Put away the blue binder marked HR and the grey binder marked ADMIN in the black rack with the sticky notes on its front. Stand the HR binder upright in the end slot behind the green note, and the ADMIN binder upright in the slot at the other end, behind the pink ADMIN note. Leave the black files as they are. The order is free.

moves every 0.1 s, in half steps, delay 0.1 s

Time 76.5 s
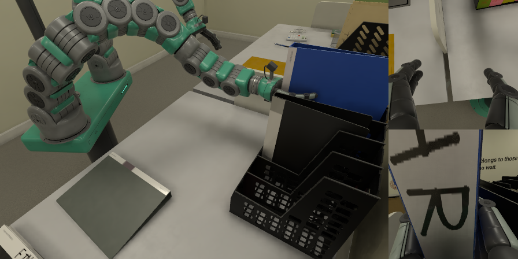C540 R576591385578491438438502421018t500475645i512510646m488510646e474558443 L507598498543584468430509429120t500569646i512432647m488432647e433498535

R503564505503500505500
R504572503503502505500
R502574500503502505500
R502564500
R500550500t500524491i500480490
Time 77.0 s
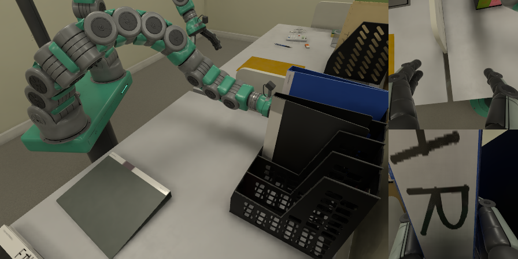C540 R577609386578496437437501422018t500475645i512510646m488510646e478569442 L507598498543584468430509429120t500569646i512432647m488432647e433498535

R498538500
R498524500502498502500
R500512500
R500506500500500500500
hold
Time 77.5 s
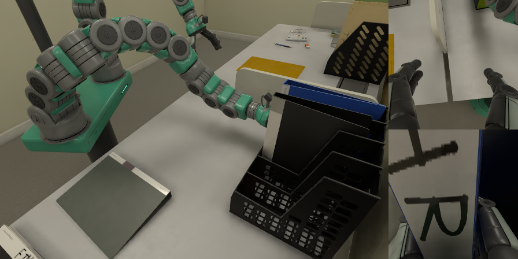C540 R577616386578497438438502422018t500475645i512510646m488510646e479573441 L507598498543584468430509429120t500569646i512432647m488432647e433498535

hold
Rt500518494i500485493m500485494
Rt500506498i500495498m500495498
Rt500499500i500501500m500501500
Rt500499500i500501500m500501500
Rt500499500i500502500m500502500
Rt500499500
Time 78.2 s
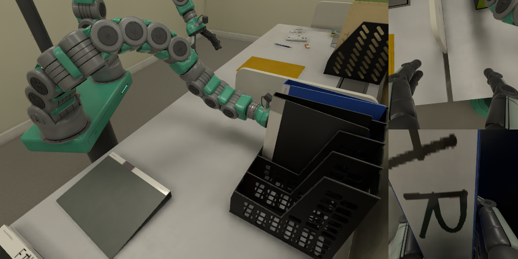C540 R577617386578497438438502422022t500473645i512512647m488512647e479573441 L507598498543584468430509429120t500569646i512432647m488432647e433498535

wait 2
Rt500498500i500502500m500502500
Rt500492500i500513500m500513500
Rt500486500i500521500m500521500
Ri500520500m500519500
Rt500494500
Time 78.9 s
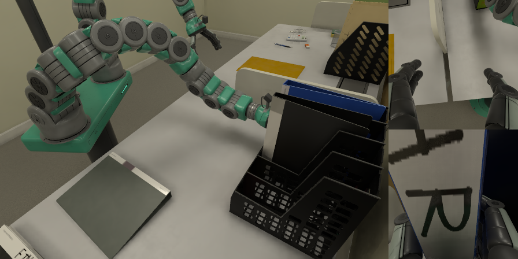C540 R577617386578497438438501422052t500460645i512529647m488530647e479573441 L507598498543584468430509429120t500569646i512432647m488432647e433498535

Rt500499500
Rt500499500i500505500m500505500
R502500500t500493500i500510500m500510500
R502500502i500510500m500510500
R498500510t500496500
